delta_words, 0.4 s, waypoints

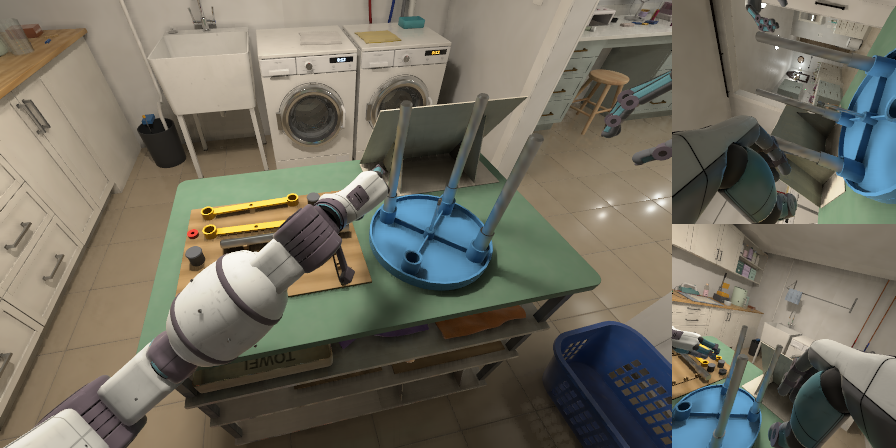R 490 266 452, -37 92 15, -49 -33 81, 41, tips 21 27 153, 30 88 155, 6 89 154. L 56 446 531, -1 60 80, -77 51 -39, 27, tips 21 -34 153, 30 -82 154, 6 -83 155. Base. Head 6 46. Camera 618, 0 72 70, 100 0 0

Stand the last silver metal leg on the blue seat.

R right 0t500500500i500500500m500500500 L left 37 down 14 near 3 tipnear 12 ccw 18 tipright 17 close 1t500500500i500500500
